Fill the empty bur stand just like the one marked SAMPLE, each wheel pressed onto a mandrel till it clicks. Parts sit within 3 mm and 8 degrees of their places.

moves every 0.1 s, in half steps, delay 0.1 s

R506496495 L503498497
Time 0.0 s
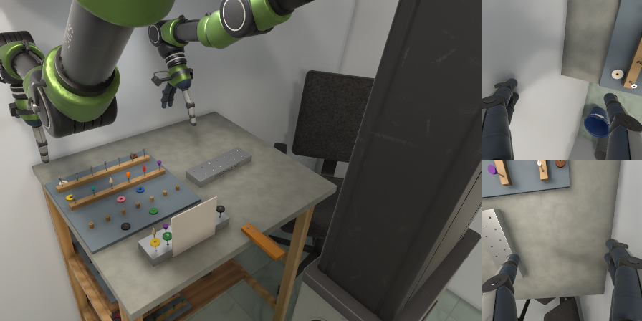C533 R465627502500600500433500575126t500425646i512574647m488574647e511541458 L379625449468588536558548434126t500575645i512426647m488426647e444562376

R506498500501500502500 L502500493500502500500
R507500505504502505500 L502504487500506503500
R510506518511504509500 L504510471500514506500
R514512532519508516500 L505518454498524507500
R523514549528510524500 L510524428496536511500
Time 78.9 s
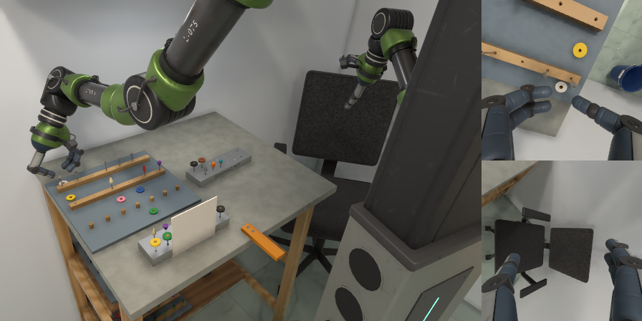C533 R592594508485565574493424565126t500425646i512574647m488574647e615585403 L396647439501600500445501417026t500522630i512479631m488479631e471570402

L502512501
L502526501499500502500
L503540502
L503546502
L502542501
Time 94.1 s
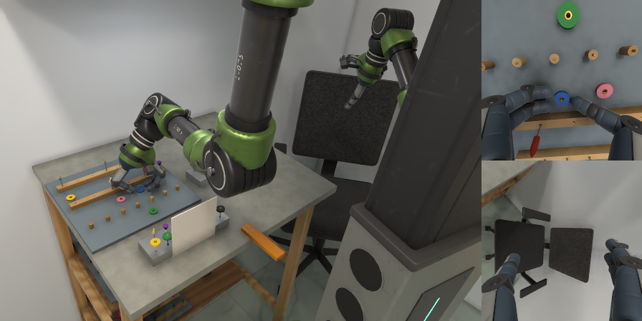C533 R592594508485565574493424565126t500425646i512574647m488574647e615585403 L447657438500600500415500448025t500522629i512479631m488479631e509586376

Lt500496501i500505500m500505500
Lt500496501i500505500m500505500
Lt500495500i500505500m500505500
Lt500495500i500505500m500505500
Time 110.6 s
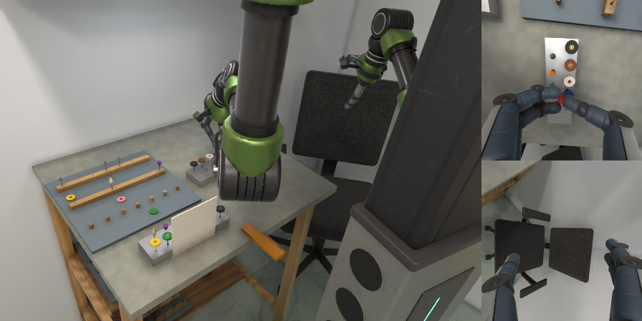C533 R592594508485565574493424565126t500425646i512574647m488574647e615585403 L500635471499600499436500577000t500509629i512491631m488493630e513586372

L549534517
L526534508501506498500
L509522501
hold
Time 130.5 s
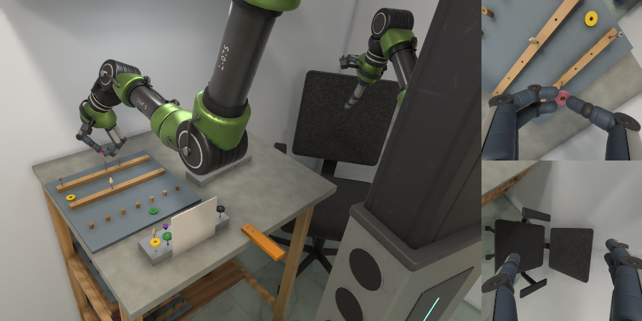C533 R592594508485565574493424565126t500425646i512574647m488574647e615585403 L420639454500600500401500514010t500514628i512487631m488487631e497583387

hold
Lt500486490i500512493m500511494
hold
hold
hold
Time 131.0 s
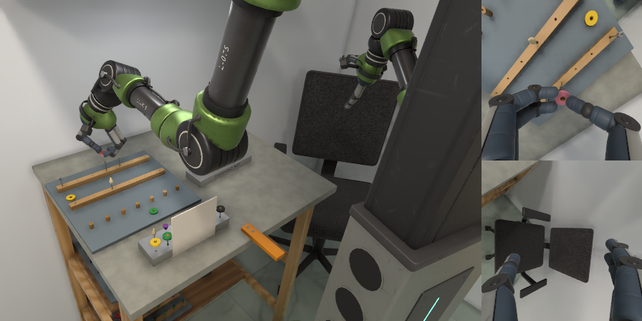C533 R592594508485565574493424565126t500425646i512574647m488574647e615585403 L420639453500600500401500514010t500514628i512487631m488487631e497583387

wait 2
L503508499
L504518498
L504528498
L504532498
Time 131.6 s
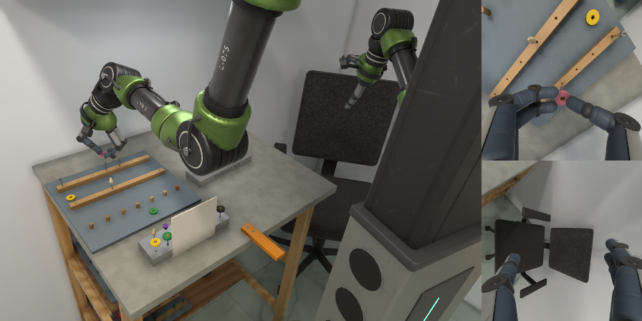C533 R592594508485565574493424565126t500425646i512574647m488574647e615585403 L421641453500600500401500514010t500514628i512487631m488487631e497583387

L503528499
L503524499
L500516500
L501514498
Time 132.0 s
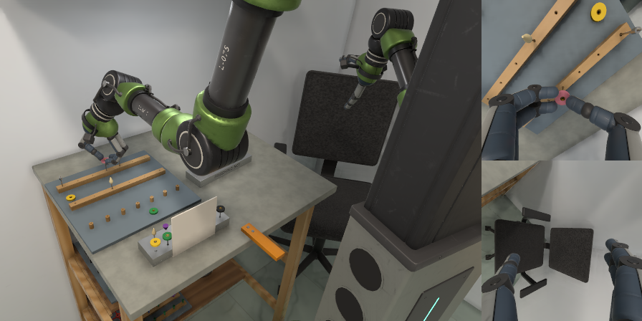C533 R592594508485565574493424565126t500425646i512574647m488574647e615585403 L421646454500600500401500514010t500514628i512487631m488487631e497583387

hold
hold
hold
hold
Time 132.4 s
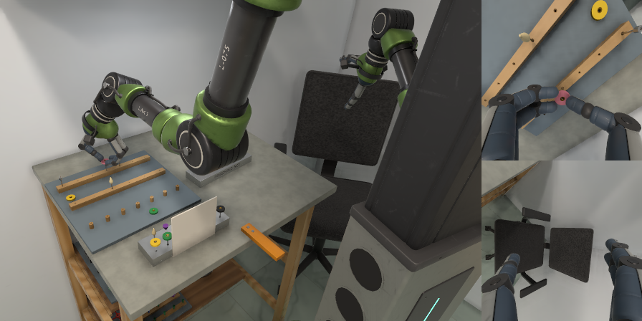C533 R592594508485565574493424565126t500425646i512574647m488574647e615585403 L421646454499600501401499514010t500514627i512487631m488487631e497583387

L502496497
L502482497
L506454499
L513426502
L541412511500504500500
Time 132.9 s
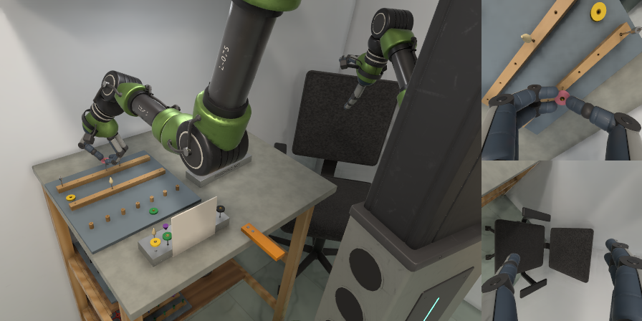C533 R592594508485565574493424565126t500425646i512574647m488574647e615585403 L421642454500600500401500514010t500514627i512487631m488487631e497584387

L572414523500506500500
L605438534500508500500
L625466541498508499500
L636488543498508499500
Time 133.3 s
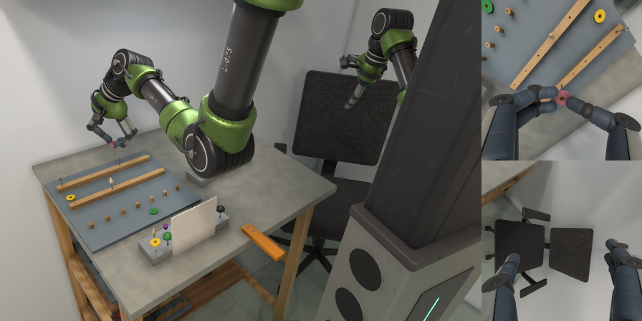C533 R592594508485565574493424565126t500425646i512574647m488574647e615585403 L432630457499600501401499517010t500514627i512487631m488487631e502585385

L639498545498508499500
L641502546501508498500
L641504546501508498500
L639504545501508498500
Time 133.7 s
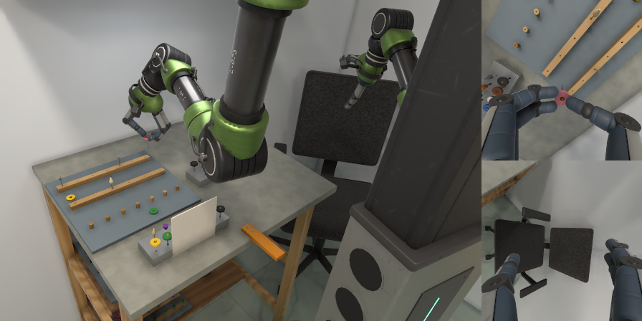C533 R592594508485565574493424565126t500425646i512574647m488574647e615585403 L454630465499600500402499521009t500514627i512487631m488487631e508585383

L641504546501510498500
L641504546499510497500
L642504545499510497500
L639502545499508497500
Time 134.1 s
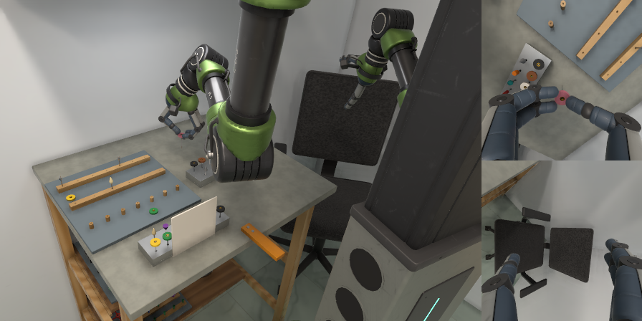C533 R592594508485565574493424565126t500425646i512574647m488574647e615585403 L477630473499600500404499526009t500514627i512487631m488487631e511585384

L633506543500508500500
L611518536500506500500
L588532527501506498500
L555538516
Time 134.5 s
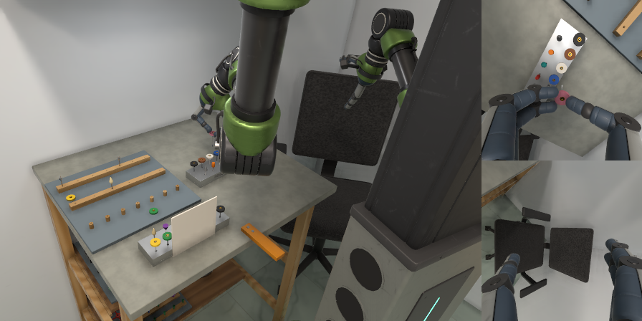C533 R593594508485565574493424565126t500425646i512574647m488574647e615585403 L497632480499600500405499530009t500514627i512487631m488487631e514585389

L527536507
L509524501
Lt500487492m500512493
hold
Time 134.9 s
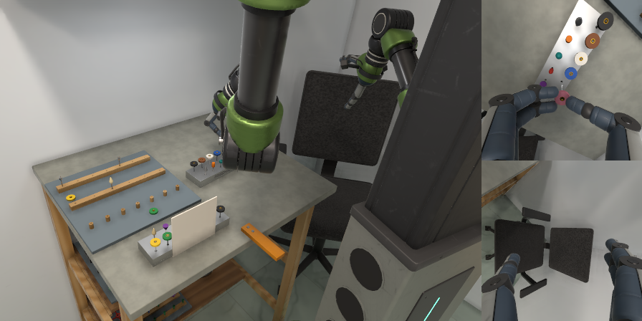C533 R593594508485565574493424565126t500425646i512574647m488574647e615585403 L502638481500600500405500531009t500514627i512487631m488487631e514584389

L499500497500500500500
hold
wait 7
L501506498
L501512498
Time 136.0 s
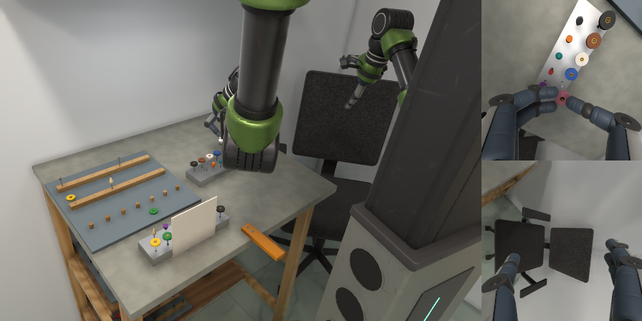C533 R593594508485565574493424565126t500425646i512574647m488574647e615585403 L502638481500600500405500531009t500514627i512487631m488487631e514584389

L503518499
L501518498
L501516498
L499516497
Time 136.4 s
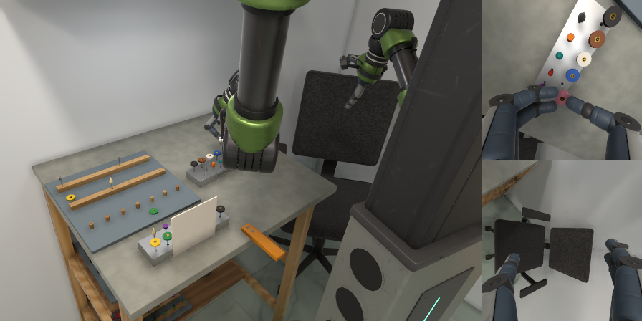C533 R592594508485565574493424565126t500425646i512574647m488574647e615585403 L503641481500600500405500531009t500514627i512487631m488487631e514584389

L499514497
L499512497
L501508498
hold
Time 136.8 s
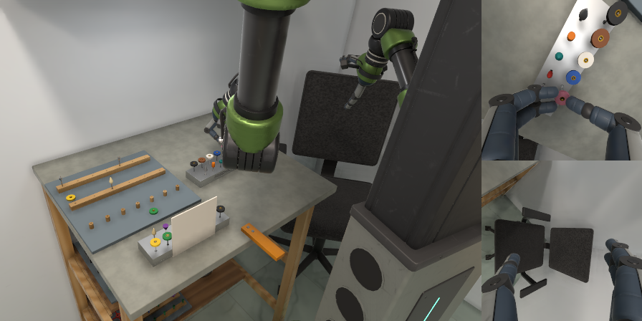C533 R592594508485565574493424565126t500425646i512574647m488574647e615585403 L502643481500600500405500531009t500514627i512487631m488487631e514584389

hold
hold
L499506497
L499512497t500490495i500510494m500509495
L499518497t500497498i500503498m500503498
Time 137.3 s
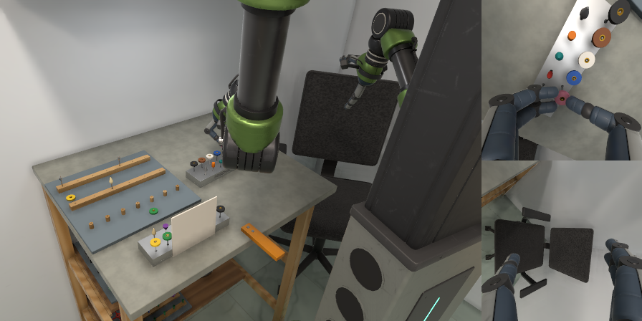C533 R592594508485565574493424565126t500425646i512574647m488574647e615585403 L503644481500600500405500531009t500514627i512487631m488487631e514584389

L501518498t500501500i500499500m500499500
L501512498t500502500i500498500m500498500
Lt500504500i500496500m500496500
Li500494500m500494500
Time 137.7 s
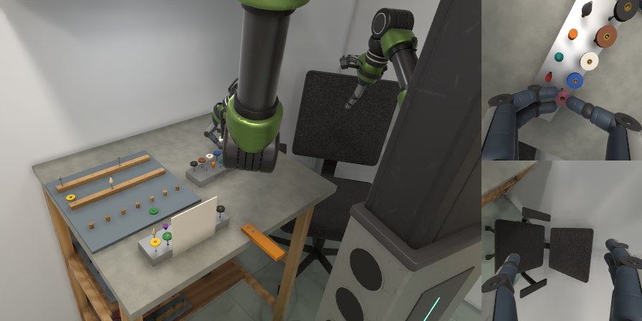C533 R592594508485565574493424565126t500425646i512574647m488574647e615585403 L503647481500600500405500531012t500515627i512486631m488486631e514584390

Lt500503501
Lt500502501
Lm500499500
L499494497
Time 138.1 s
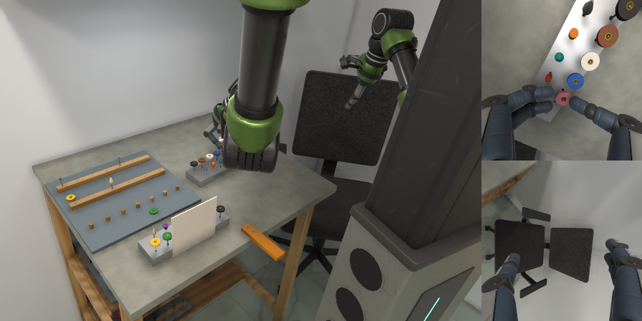C533 R593594508485565574493424565126t500425646i512574647m488574647e615585403 L503647481500600500405500531020t500519628i512481631m488481631e514584390

L499482497t500501500
L492472487500498500500
L478468465500494500500t500500501
L460474435500488500500t500500501
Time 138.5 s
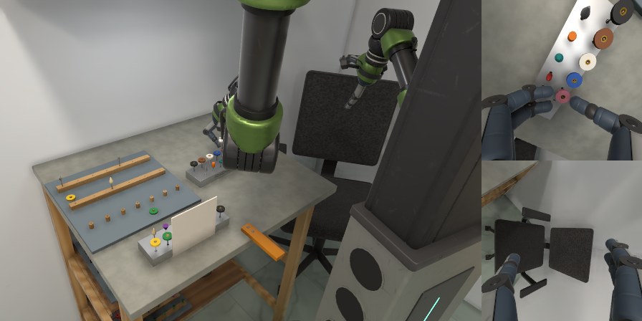C533 R593594508485565574493424565126t500425646i512574647m488574647e615585403 L502644480500600500405500531021t500519628i512481631m488481631e514585388

L440486405500482500500t500501501
L426494385500478500500
L420500376500476500500
L418502373500474500500t500501500i500499499m500499499
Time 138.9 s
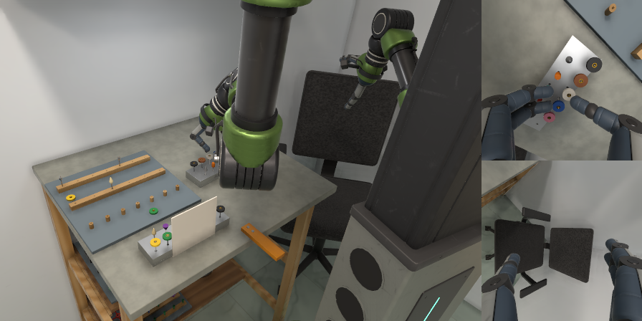C533 R592594508484565574493424565126t500425646i512574647m488574647e615585403 L491642464500600500402500520022t500520629i512481631m488481631e513586374

L418504373499474502500
L418504373499474502500m500499500
L420504374499474502500t500501500i500499500
L420502374499476502500m500499500
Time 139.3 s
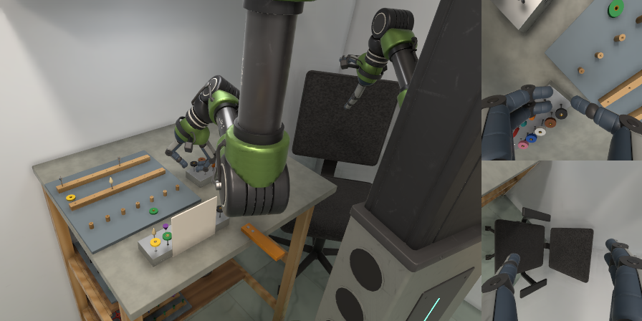C533 R592594508484565574493424565126t500425646i512574647m488574647e615585403 L478643444500600500400500506024t500521629i512480630m488480631e516586359

L421502372499476502500
L425506380499476502500t500501500i500499500m500499500
L432510392499478502500
L448516417499482502500
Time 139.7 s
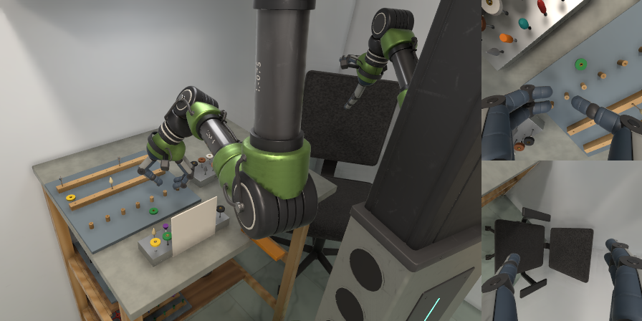C533 R592594508484565574493424565126t500425646i512574647m488574647e615585403 L465644424501600500400501492026t500522629i512479630m488479630e524584350

L468522448
L485522475
L494516491
hold
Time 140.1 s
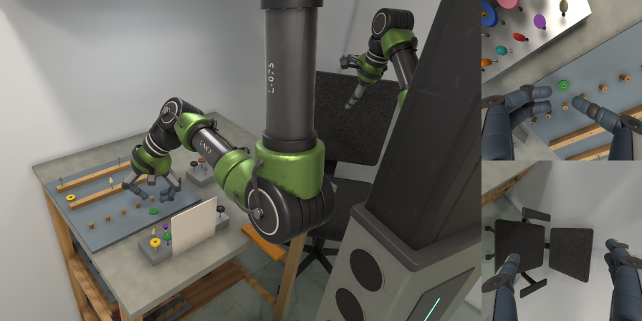C533 R592594508485565574493424565126t500425646i512574647m488574647e615585403 L461647418500600500401500488026t500522629i512479630m488479630e527583349

hold
L501500498
hold
L501502498
L498512499
L497526501
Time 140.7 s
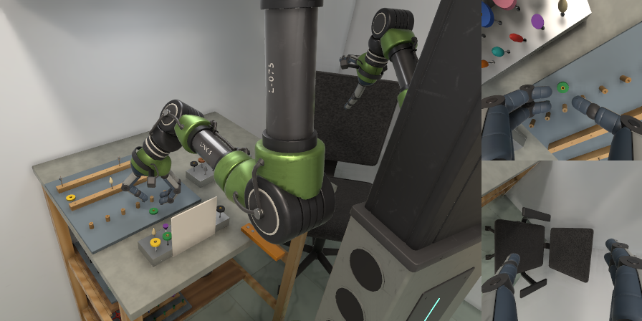C533 R592594508485565574493424565126t500425646i512574647m488574647e615585403 L461647418500600500401500488026t500522629i512479630m488479630e527583349

L497540501
L498548499
L498542499
L499532497
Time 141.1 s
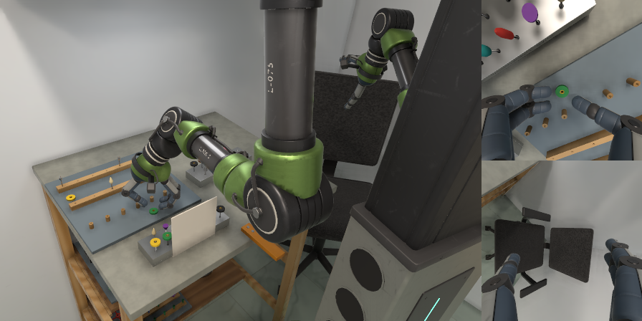C533 R592594508485565574493424565126t500425646i512574647m488574647e615585403 L461654418500600499401500488026t500522629i512479630m488479630e526584350

L501518498
L501508498
hold
Lt500500501
